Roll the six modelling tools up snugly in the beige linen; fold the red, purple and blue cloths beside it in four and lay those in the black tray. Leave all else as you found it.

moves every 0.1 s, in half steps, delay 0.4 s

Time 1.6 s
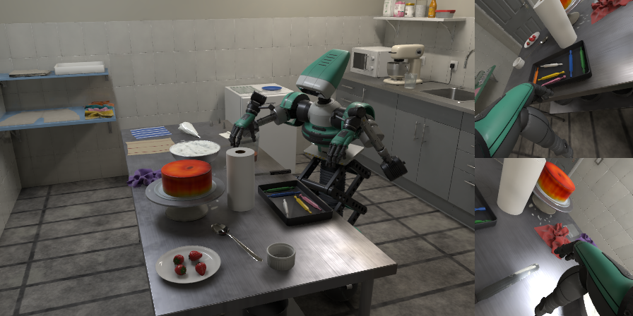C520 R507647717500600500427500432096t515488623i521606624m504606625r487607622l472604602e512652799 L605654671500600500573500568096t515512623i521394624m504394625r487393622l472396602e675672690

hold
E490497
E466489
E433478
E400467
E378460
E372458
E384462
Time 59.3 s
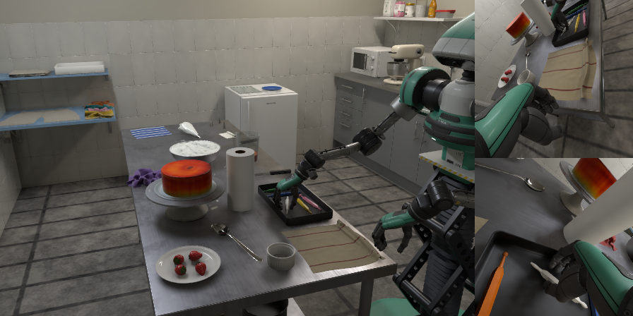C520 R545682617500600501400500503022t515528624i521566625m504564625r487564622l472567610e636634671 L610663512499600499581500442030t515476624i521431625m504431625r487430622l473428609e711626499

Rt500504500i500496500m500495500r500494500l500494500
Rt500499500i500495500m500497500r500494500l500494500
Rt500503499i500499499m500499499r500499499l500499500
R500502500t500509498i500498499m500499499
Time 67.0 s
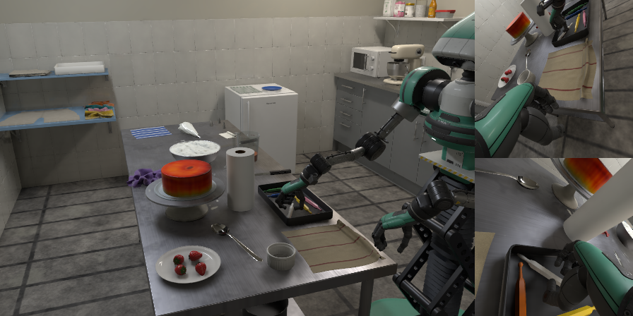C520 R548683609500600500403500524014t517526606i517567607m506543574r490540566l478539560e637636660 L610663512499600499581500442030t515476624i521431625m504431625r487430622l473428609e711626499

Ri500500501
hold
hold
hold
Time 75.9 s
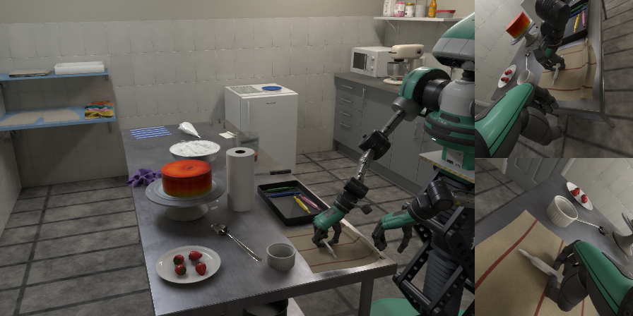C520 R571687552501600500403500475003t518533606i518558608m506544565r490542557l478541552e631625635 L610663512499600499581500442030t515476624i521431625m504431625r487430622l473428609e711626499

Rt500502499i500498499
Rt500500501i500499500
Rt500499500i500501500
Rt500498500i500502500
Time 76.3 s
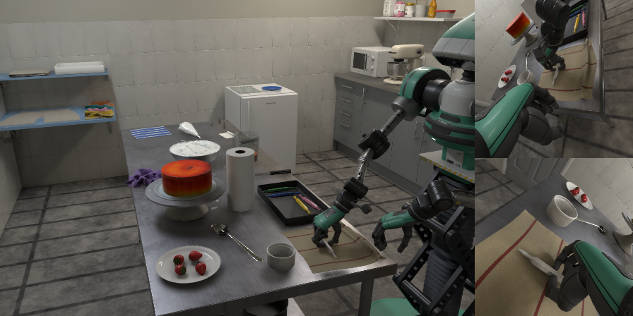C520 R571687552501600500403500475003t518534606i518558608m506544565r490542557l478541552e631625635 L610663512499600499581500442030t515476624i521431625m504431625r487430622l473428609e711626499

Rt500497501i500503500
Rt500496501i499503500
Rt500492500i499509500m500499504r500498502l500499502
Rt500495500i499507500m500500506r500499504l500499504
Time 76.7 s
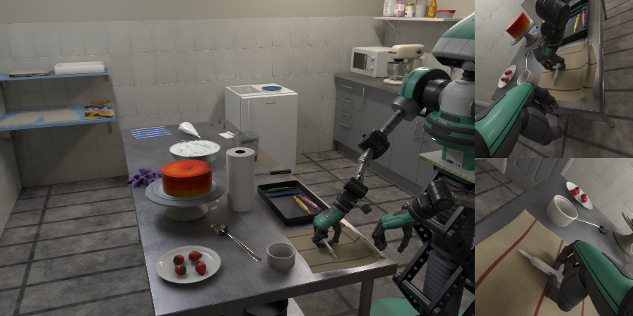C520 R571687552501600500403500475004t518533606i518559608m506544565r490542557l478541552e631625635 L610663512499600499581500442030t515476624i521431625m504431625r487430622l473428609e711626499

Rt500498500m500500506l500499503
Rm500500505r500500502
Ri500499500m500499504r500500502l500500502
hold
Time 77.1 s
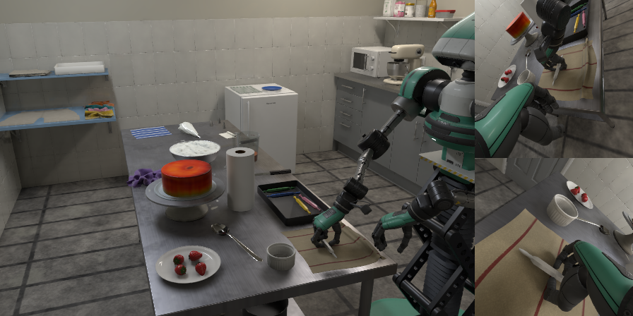C520 R571688552501600500403501475013t518526607i517566608m506544567r490541558l478540553e631625635 L610663512499600499581500442030t515476624i521431625m504431625r487430622l473428609e711626499

Rm500500501r500500502
Rr500500502l501500502
Rr500500502
R500496500r500500502
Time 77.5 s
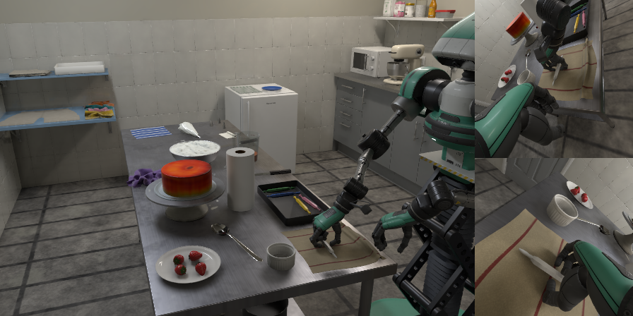C520 R571687552501600500403501475015t518526607i517568608m506543573r490541562l478540556e631625635 L610663512499600499581500442030t515476624i521431625m504431625r487430622l473428609e711626499

R500492500r500500502l500499501
R499484502
R500478506r500499501
R500470515
R498468527
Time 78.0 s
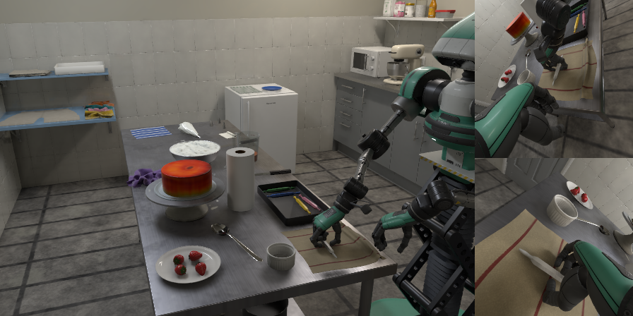C520 R571686552501600500403501475014t518526607i517567608m506543574r490541565l479539559e631625635 L610663512499600499581500442030t515476624i521431625m504431625r487430622l473428609e711626499

R496468547502498501500
R496472566
R494476580500496500500
R491482589e492504592
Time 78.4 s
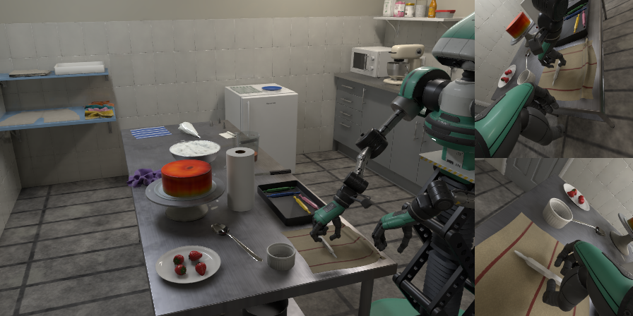C520 R571681555500600500403500475014t518526607i517567608m506543574r490540566l478539559e629625640 L610663512499600500581500442030t515476624i521431625m504431625r487430622l473428609e711626499

R490490593500498500500e495498591
R488494593
R488498593501498498500
R490498593
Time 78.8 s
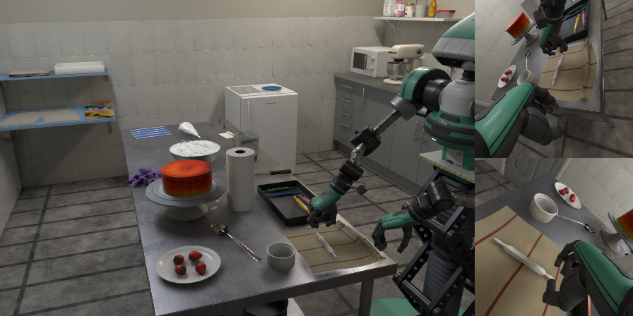C520 R570676570500600500404500473014t518526607i517567608m506543574r490540566l478539559e628627656 L610663512499600500581500442030t515476624i521431625m504431625r487430622l473428609e711626499

R492500594
R490502593500498500500
R487502590
R488502584e513476567
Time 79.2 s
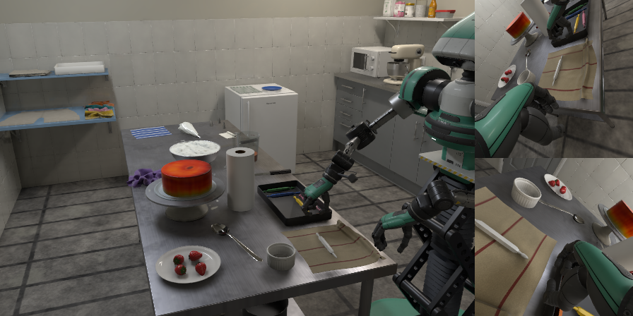C520 R567675590500600500404500472014t518526607i517567608m506543574r490540566l478539559e629626674 L610663512499600500581500442030t515476624i521431625m504431625r487430622l473428609e711626499

R488504578e513474559
R491508570e514478550
R492508560
R493510548
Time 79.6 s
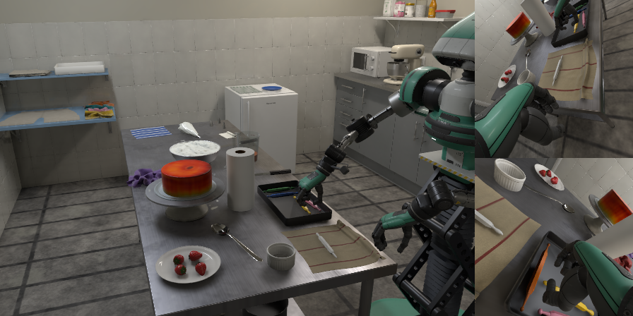C520 R565676609499600500404499471014t518526607i517567608m506543574r490540566l478539559e633623690 L610663512499600500581500442030t515476624i521431625m504431625r487430622l473428609e711626499

R493508536
R495506522
R498504514
hold
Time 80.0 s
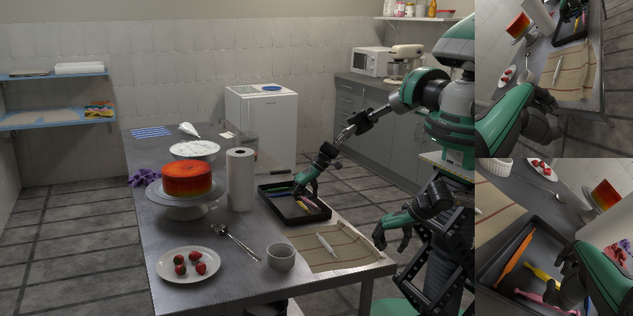C520 R563677622500600500404500471014t518526607i517567608m506543574r490540566l478539559e635619699 L610663512499600499581500442030t515476624i521431625m504431625r487430622l473428609e711626499

hold
hold
R498508499
R496516499502502501500
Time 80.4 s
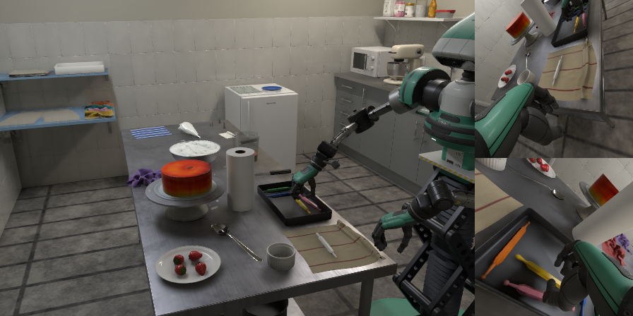C520 R563678625500600500404500471014t518526607i517567608m506543574r490540566l478539559e636618701 L610663512499600499581500442030t515476624i521431625m504431625r487430622l473428609e711626499

R494524498
R494526498500502500500
R492522500
R490514497500502500500
R489506496
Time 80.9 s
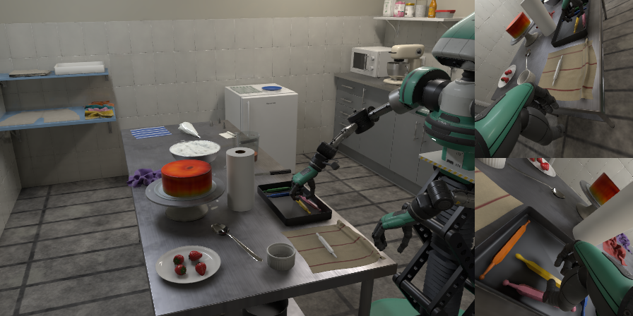C520 R562681625500600501404500472014t518526607i517567608m506543574r490540566l478539559e636620699 L610663512499600499581500442030t515476624i521431625m504431625r487430622l473428609e711626499

R490504499
R488504498
R489506496t499501499
R489506496
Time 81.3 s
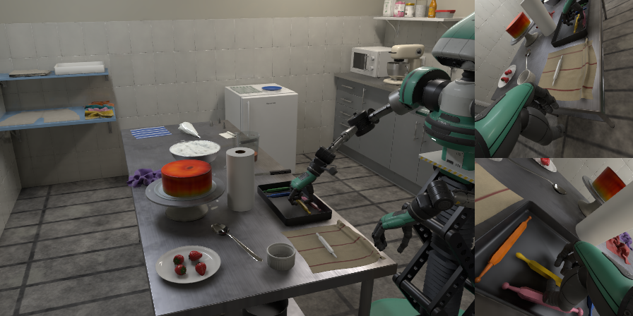C520 R560685624500600501404500473014t518526607i517567608m506543574r490540566l478539559e636621697 L610663512499600499581500442030t515476624i521431625m504431625r487430622l473428609e711626499

R490504499
R494502500
hold
hold
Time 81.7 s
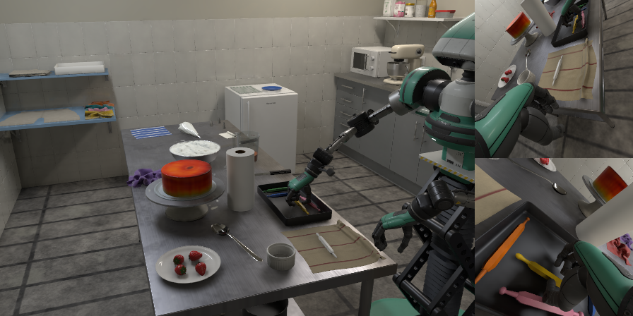C520 R558685624500600501404500473014t517526606i517567608m506543574r490540566l478539559e635622695 L610663512499600499581500442030t515476624i521431625m504431625r487430622l473428609e711626499

hold
hold
hold
R500500500
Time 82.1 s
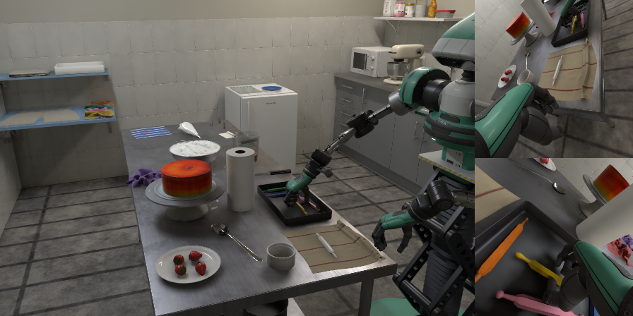C520 R557686624500600501404500473013t517527606i517567608m506543574r490540566l478539559e634622694 L610663512499600499581500442030t515476624i521431625m504431625r487430622l473428609e711626499

R500502500
hold
R500504500
hold
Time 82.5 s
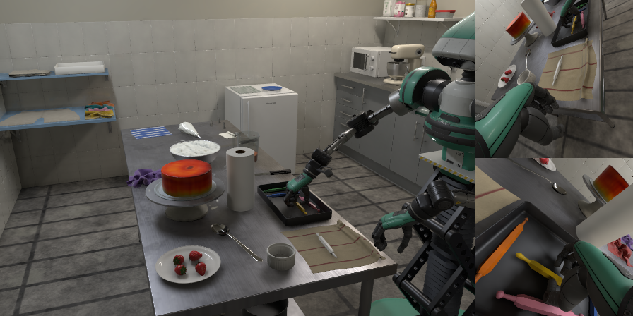C520 R557686624500600501404500473013t517527606i517567608m506543574r490540566l478539559e634622694 L610663512499600499581500442030t515476624i521431625m504431625r487430622l473428609e711626499

R500502500
R500502500
hold
hold
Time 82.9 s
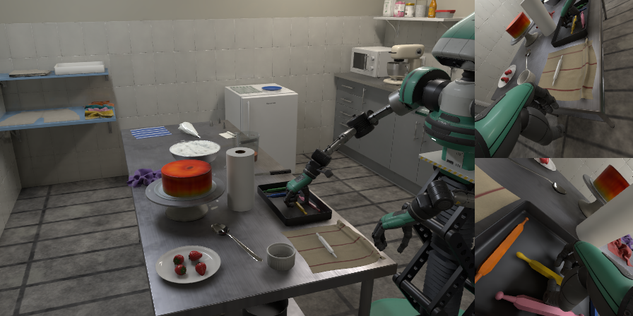C520 R557687624500600501404500473013t517527606i517567608m506543574r490540566l478539559e635622694 L610663512499600499581500442030t515476624i521431625m504431625r487430622l473428609e711626499

Rt500502501i500497500
Rt501505501i501495500
Ri501495500
Rt500503500i500495500
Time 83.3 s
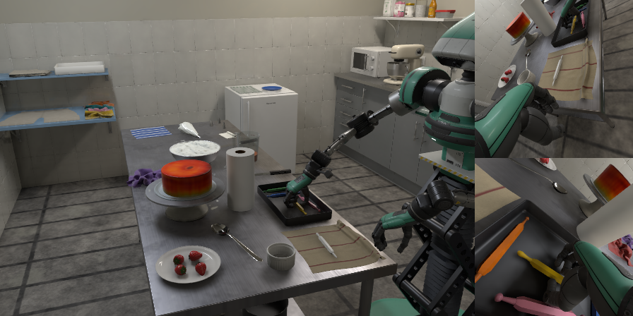C520 R557687624500600501404500473013t517527606i517567608m506543574r490540566l478539559e635622694 L610663512499600499581500442030t515476624i521431625m504431625r487430622l473428609e711626499

Ri500495500
Rt500502499i501495500
R500502500t500498499i500499499
Rt500501498i500498498m500500499r500501498l501500499
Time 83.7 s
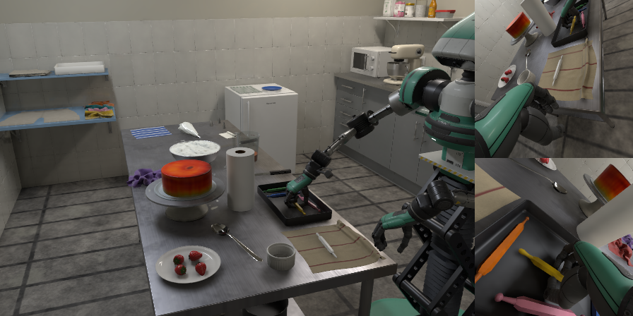C520 R557687624500600501404500473006t518531607i518562608m506543574r490540566l478539559e635622694 L610663512499600499581500442030t515476624i521431625m504431625r487430622l473428609e711626499

Rt500503498i500498498m500500497r500500497l501500497
Rt501504499r500500497
Ri501497499m500500497r500500497l501500497
R500502500m500500497r500500497
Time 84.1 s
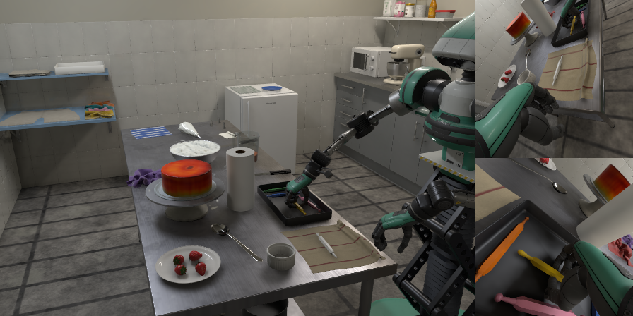C520 R557687623500600501404500473006t517530606i518559607m506543574r490540566l479539559e635622694 L610663512499600499581500442030t515476624i521431625m504431625r487430622l473428609e711626499

Rm500500497r500500497l500500498
Rm500500497r500500497l500501498
hold
Rm500500497r500501498l500501499
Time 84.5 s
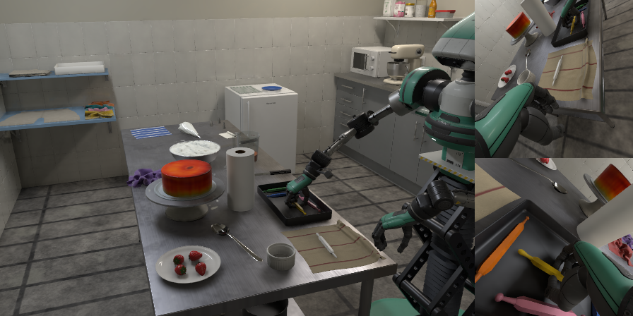C520 R557687624500600501404500473004t518533606i519559607m506544570r490540562l479539556e635622694 L610663512499600499581500442030t515476624i521431625m504431625r487430622l473428609e711626499

hold
hold
R502500501m500501499r499501499l500501499
R503498499
R501494498
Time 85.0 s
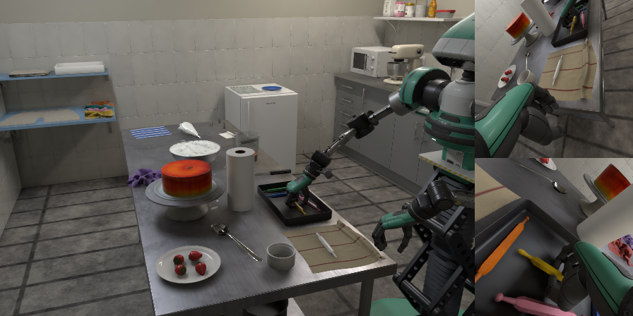C520 R557687624500600501404500473003t518533606i519559607m507544566r491540559l479540553e635622694 L610663512499600499581500442030t515476624i521431625m504431625r487430622l473428609e711626499

R498488499
R498480499
R500476500
R501472498
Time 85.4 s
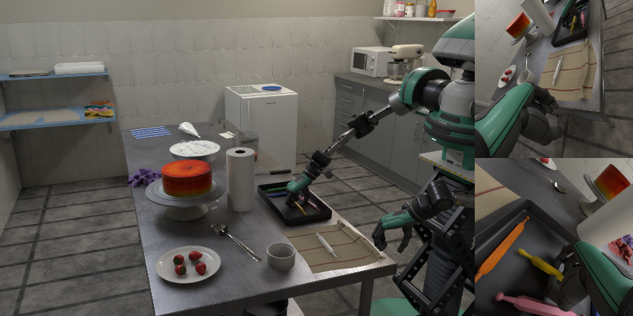C520 R557687623500600501404500473004t518533606i519559607m506544564r490542558l478541552e635622694 L610663512499600499581500442030t515476624i521431625m504431625r487430622l473428609e711626499

R501470496
R504470487
R508472475
R513478458
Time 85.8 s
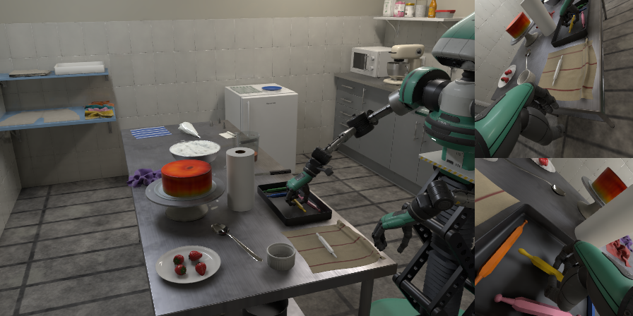C520 R557682623500600501404500473004t518533606i519559607m506544564r490542558l478541552e634621695 L610663512499600499581500442030t515476624i521431625m504431625r487430622l473428609e711626499

R518486443500502500500
R522494429
R524498422
R526498418e486514443
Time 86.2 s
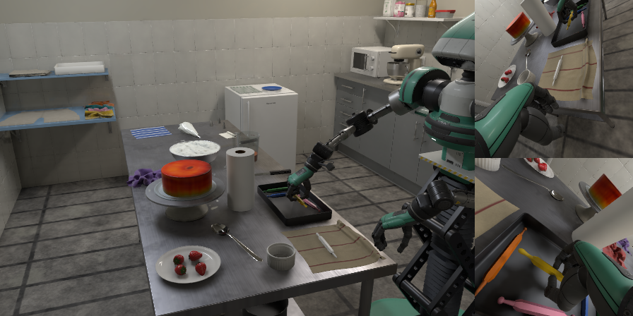C520 R558677620500600501404500473004t518533606i519559607m506544564r490542558l478541552e633621693 L610663512499600499581500442030t515476624i521431625m504431625r487430622l473428609e711626499

R526498418500502500500e487512441
R526496418e488512438
R526496416500502500500
R524496417
